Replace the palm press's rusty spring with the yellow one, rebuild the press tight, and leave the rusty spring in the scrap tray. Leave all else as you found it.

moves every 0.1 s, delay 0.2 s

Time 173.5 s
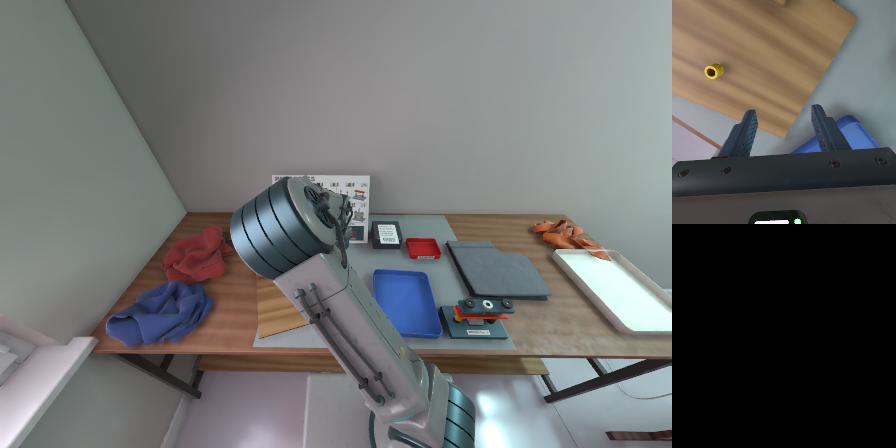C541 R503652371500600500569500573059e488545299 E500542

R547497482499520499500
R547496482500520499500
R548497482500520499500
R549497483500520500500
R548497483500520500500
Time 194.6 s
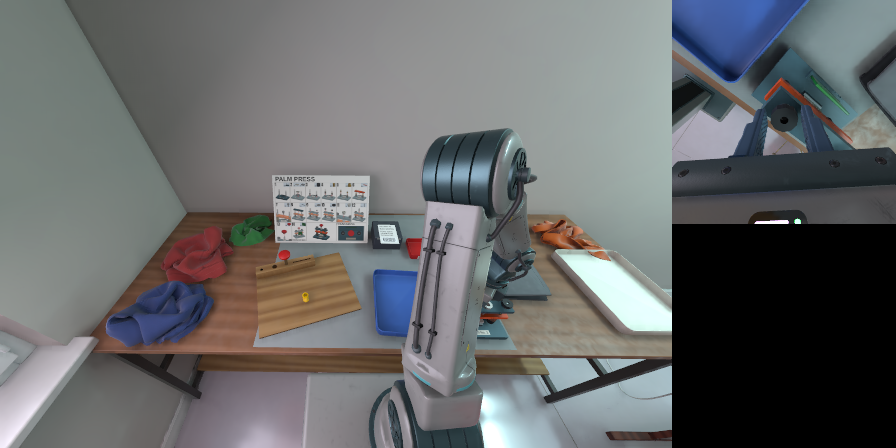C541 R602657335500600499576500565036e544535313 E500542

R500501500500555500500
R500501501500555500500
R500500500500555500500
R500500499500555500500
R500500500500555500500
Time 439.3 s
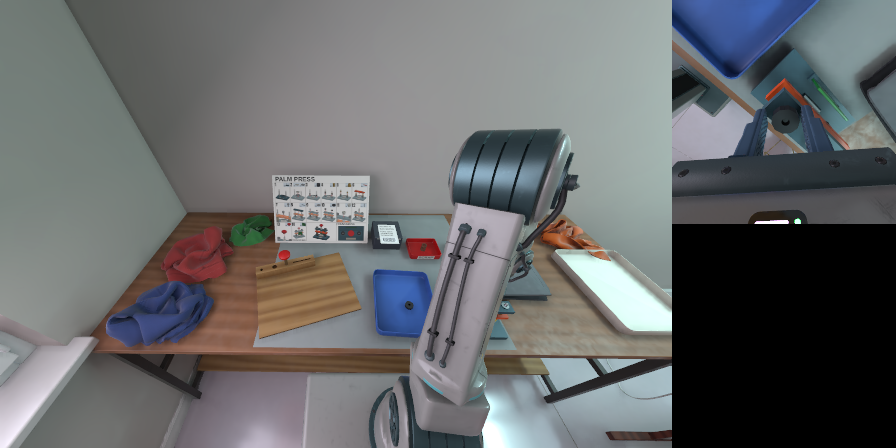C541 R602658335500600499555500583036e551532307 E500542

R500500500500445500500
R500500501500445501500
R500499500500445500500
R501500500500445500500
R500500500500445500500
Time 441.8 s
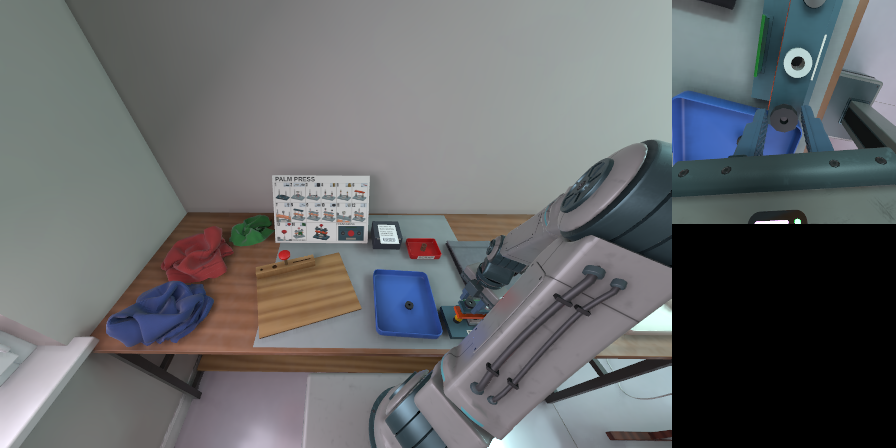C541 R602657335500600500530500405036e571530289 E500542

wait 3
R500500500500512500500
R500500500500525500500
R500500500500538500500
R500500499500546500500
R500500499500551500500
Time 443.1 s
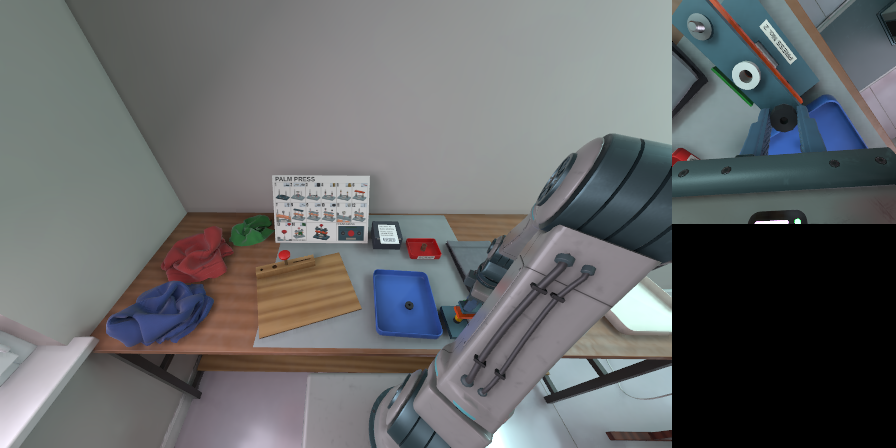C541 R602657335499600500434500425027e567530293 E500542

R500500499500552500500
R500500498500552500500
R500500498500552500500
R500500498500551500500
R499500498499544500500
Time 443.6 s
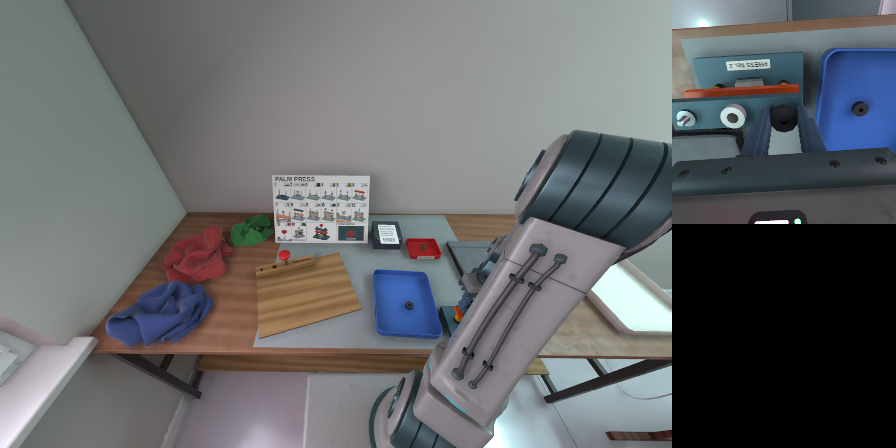C541 R602657335500600501400500506027e563530296 E500542

R499500498499534500500
R499500498500519500500
hold
hold
R499500499499514501500
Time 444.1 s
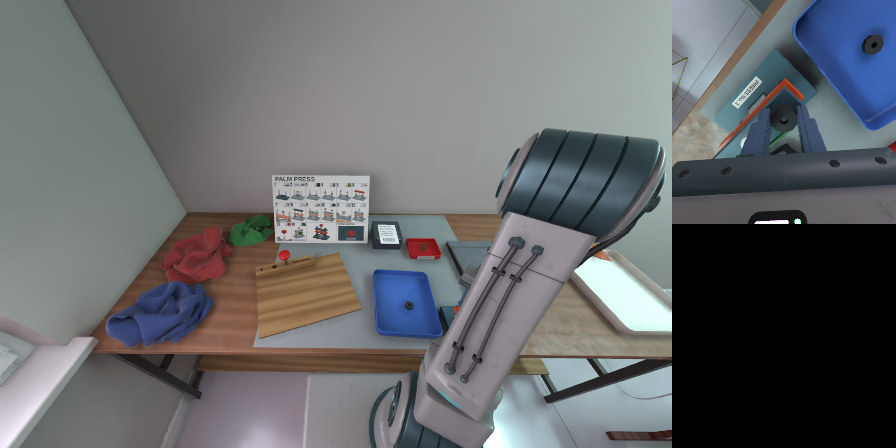C541 R602657335501600501426500567027e560530299 E500542

R499500499499529501500
R499500499500536500500
R499500499500534500500
R499500499500522500500
hold
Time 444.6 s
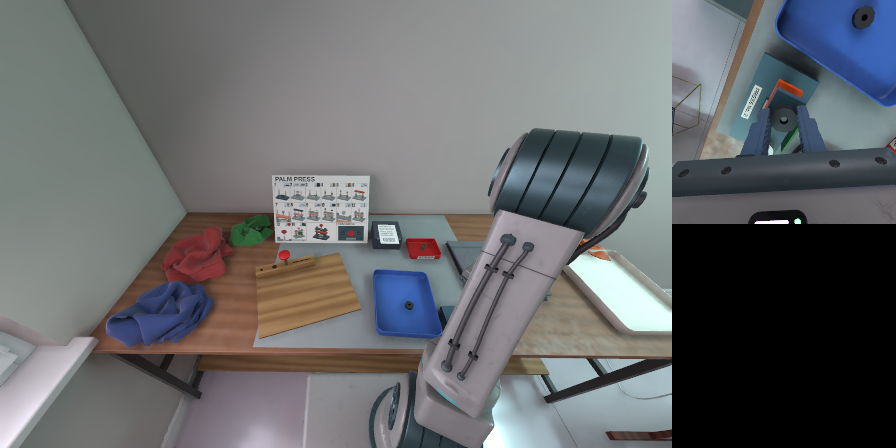C541 R602657335501600500452500588027e558530300 E500542

hold
R499500499500500500500
hold
hold
R499500499500514500500
R498500499500528501500
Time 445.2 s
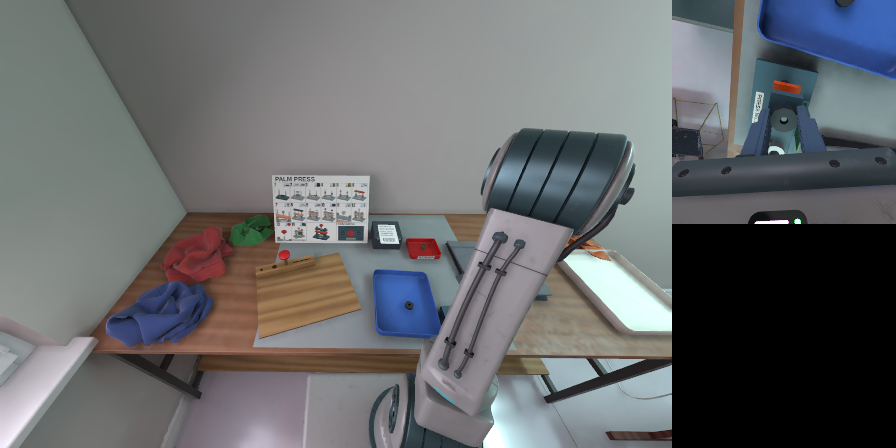C541 R602657335501600500471500596027e557531301 E500542

R498501499500536501500e491503509
R498501499500534500500
R499500499500522500500
R499500500500509500500
hold
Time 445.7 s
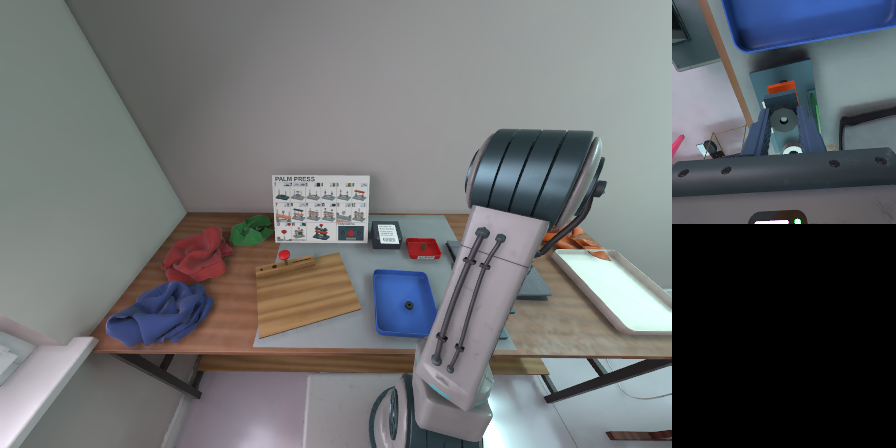C541 R602657335501600500518500598027e554531304 E500542

hold
R498501500500514500500
R498501499500528500500
R498501500500536500500
R498501500500535500500
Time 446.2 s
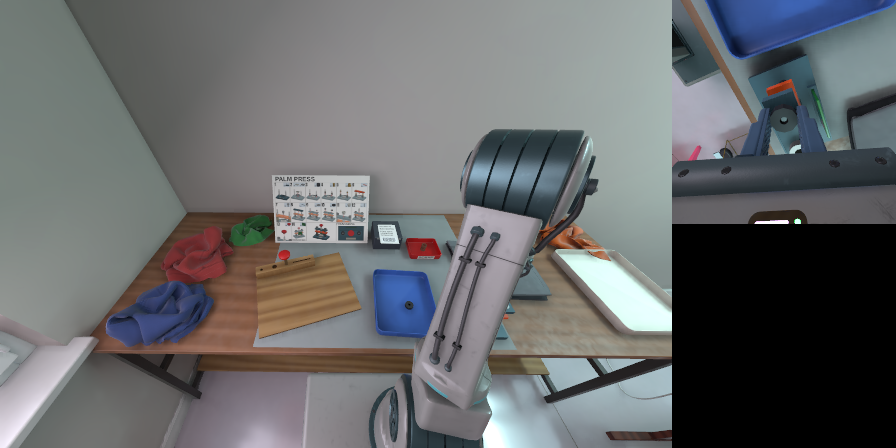C541 R602657335501600500534500594027e553532305 E500542

R498501500500523500500
hold
hold
hold
R499501500500514500500
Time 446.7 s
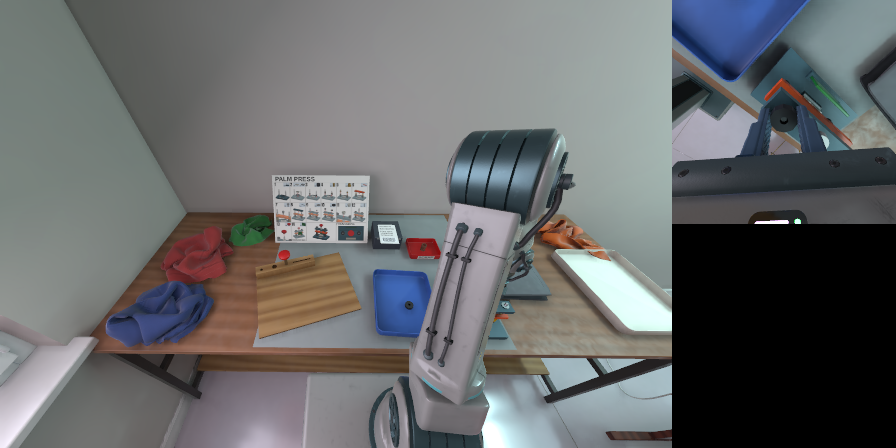C541 R602657335501600499568500574027e550533308 E500542

R499501500501529500500
R499501500500536500500
R499501500500534500500
R499500500500523500500
hold
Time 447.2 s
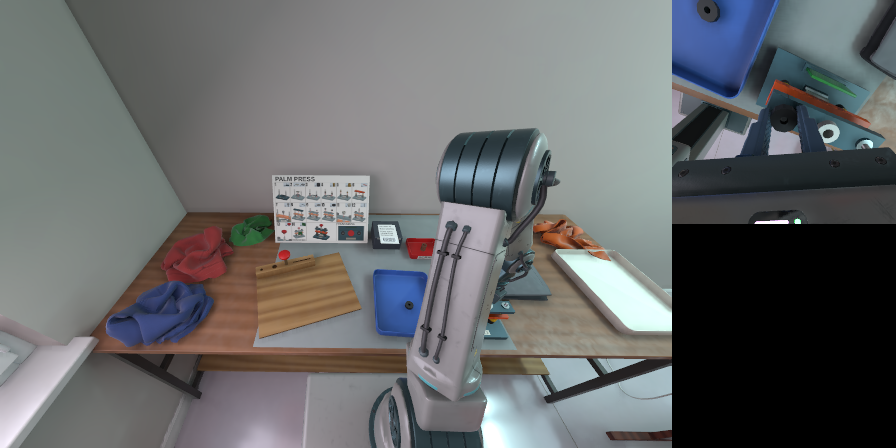C541 R602657335500600499590500543027e548534310 E500542

hold
hold
R499500500500514500500
R499500500500529500500
R499500500500536500500
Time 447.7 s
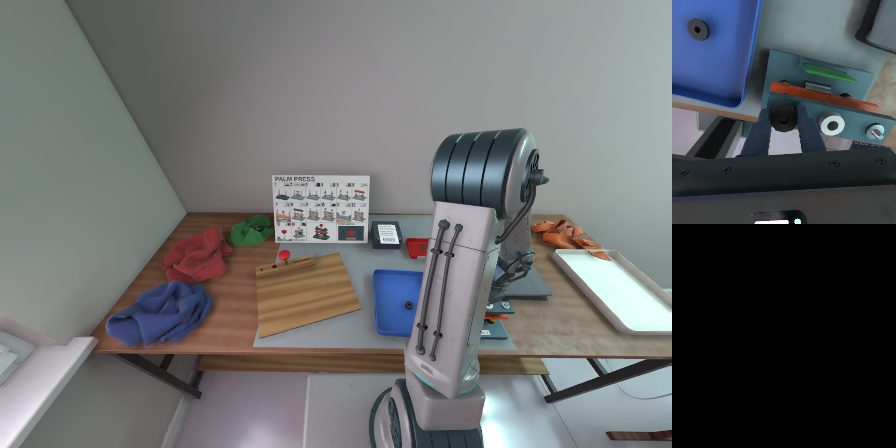C541 R602657335500600499596500529027e546534312 E500542

R499500500500534500500
R499500500500522500500
R500500500500509500500
hold
hold
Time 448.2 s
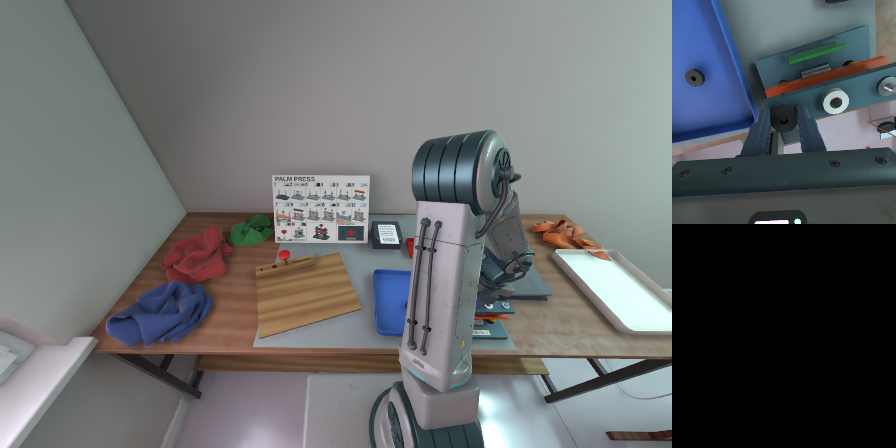C541 R602657335500600499598500479027e542537316 E500542

R500500500500514500500
R500500500500529500500
R500501500500537500500
R500501500500535500500
R500501500500522500500
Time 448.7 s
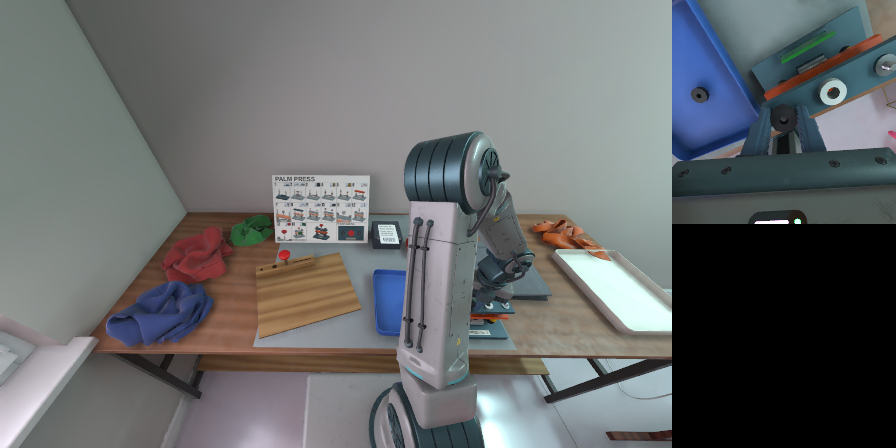C541 R602657335500600500589500454027e540538318 E500542

R500501500500509500500
hold
hold
R500501499500514500500
R500501499500528500500
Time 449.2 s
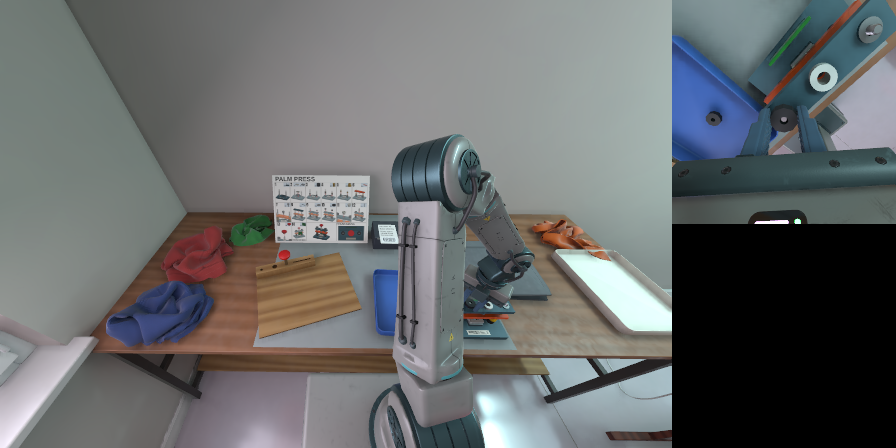C541 R602657335500600500573500432027e537540321 E500542

R500501499500536500500
R500501499500535500500
R500501499500523500500
hold
hold
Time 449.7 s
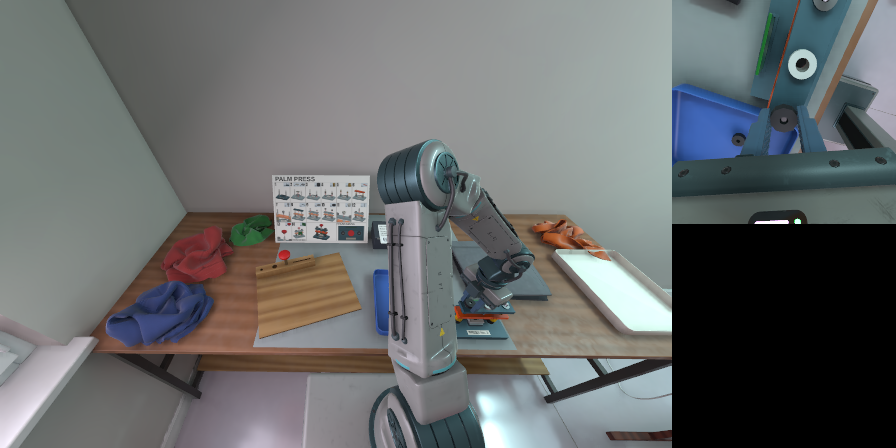C541 R602657335500600500533500406027e533544325 E500542

hold
R500501499500500500515
R500501499500500500509
hold
hold
hold
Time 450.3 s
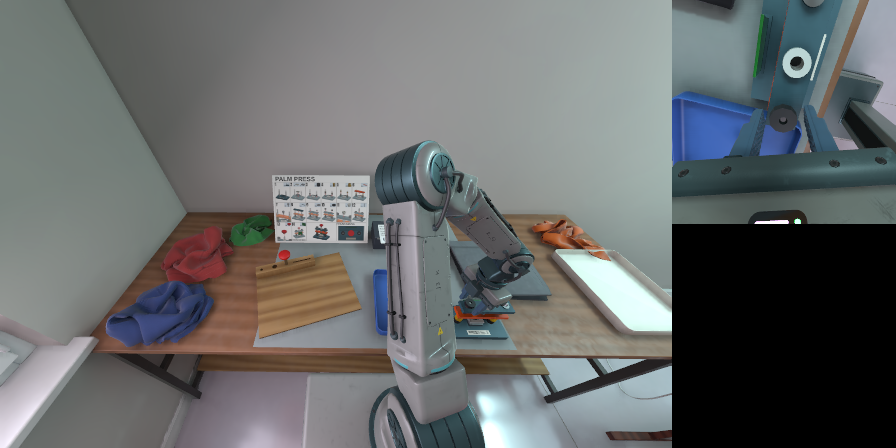C541 R602658335500600500530500405042e533545326 E500542

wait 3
R500500500500489500500
R500500500500475500500
R500500500500460500500
R500500500500450500500
R500499500500445500500
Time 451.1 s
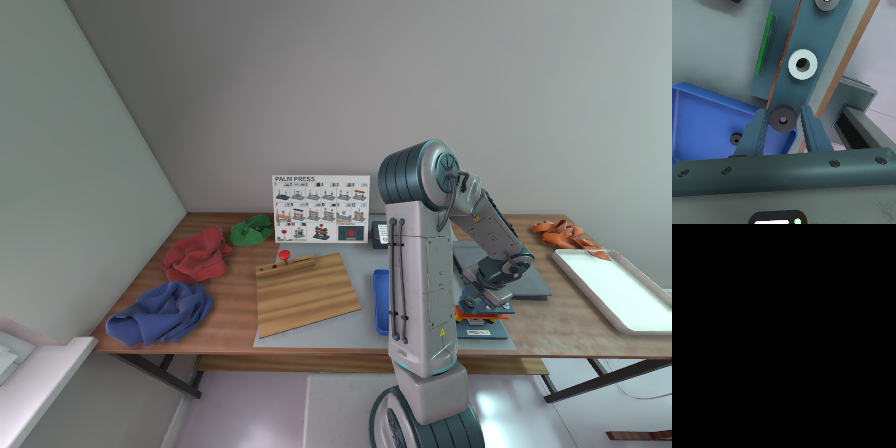C541 R602658335500600500545500411036e534544325 E500542

R500499500500446500500
R500499500500454500500
R500500501500465500500
R500500501500481500500
hold
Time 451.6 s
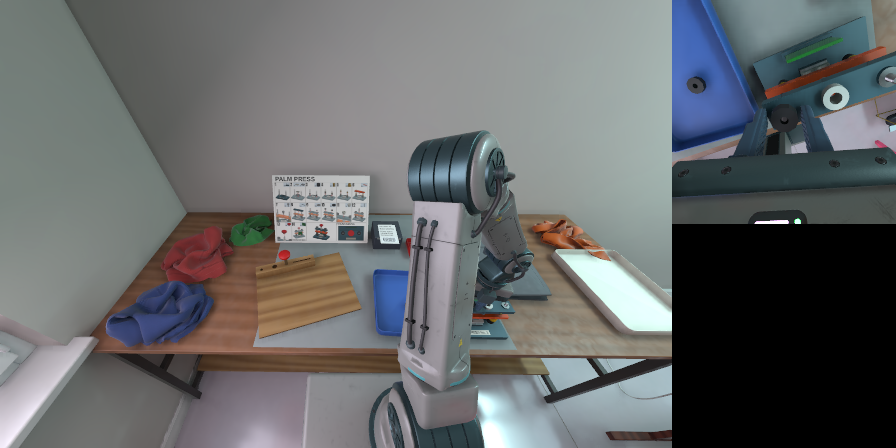C541 R602658335500600499598500478036e542537316 E500542

hold
R500500500500500500464
hold
hold
hold
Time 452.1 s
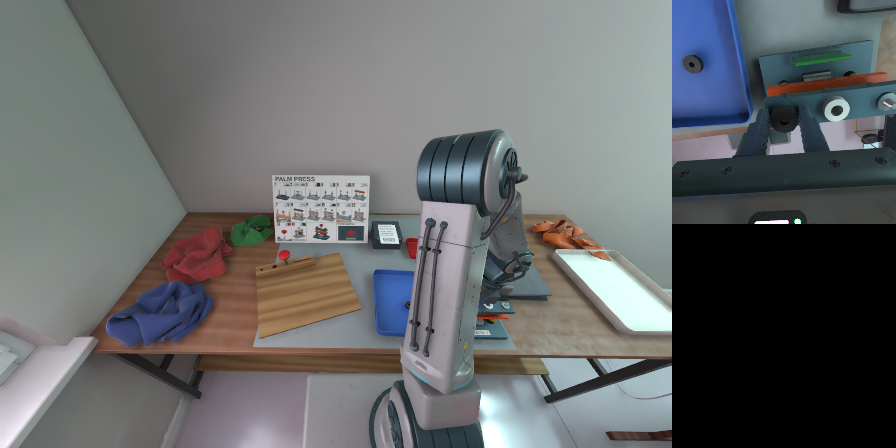C541 R602658335500600499600500495028e543536315 E500542

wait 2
R500500500500507501500
R500500499500514501500
R500500500500518500500
R500500500500517500500
R500500500500511500500
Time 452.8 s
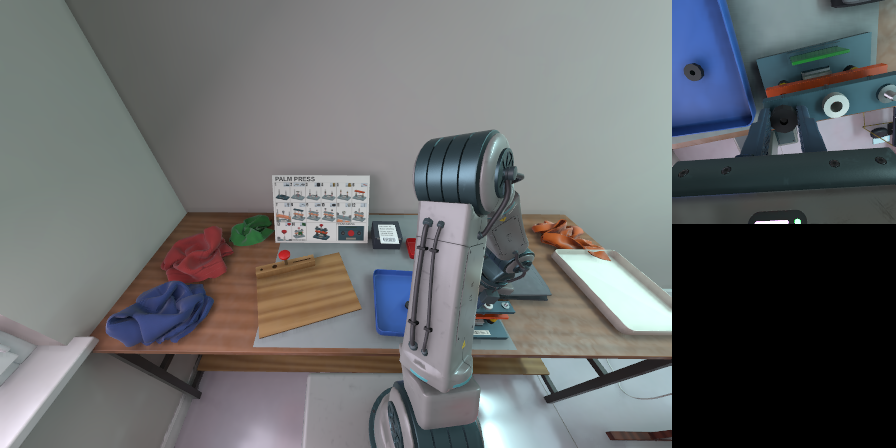C541 R602658335500600499599500483028e543536315 E500542

hold
hold
R500500500500507500500
R500500500500514500500
R500500500500518500500
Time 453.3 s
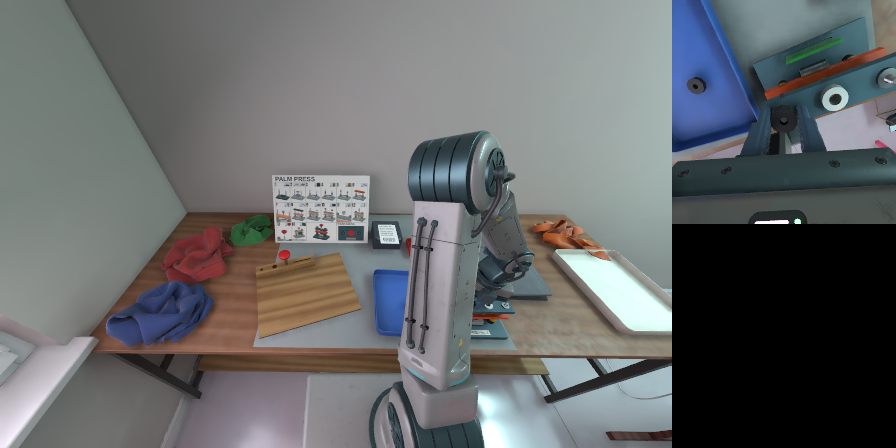C541 R602658335500600499596500471027e541537317 E500542

R500500500500517500500
R500500500500510500500
hold
R500500500500502500500
hold
